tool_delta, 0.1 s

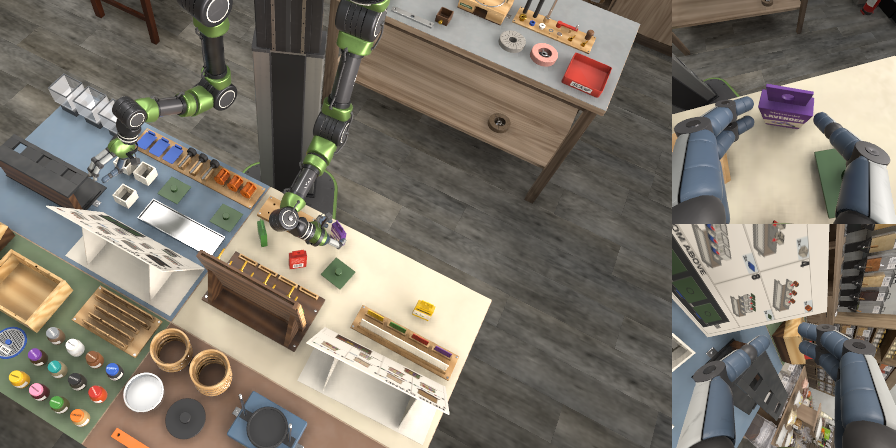R -610 1545 1003, -60 50 -63, -35 -86 -36, 32, tips 0 -25 145, 12 23 146, -12 24 147. L 130 1724 936, 56 69 46, 63 0 -78, 66, tips 0 42 145, 12 -41 147, -12 -41 146. Base. Camera 2602, 7 87 49, 100 -8 0

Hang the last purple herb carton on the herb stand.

R500500500500500500501t500500500i500500500m500500500 L500500508500500500501t500500500i500500500m500500501 B500500500
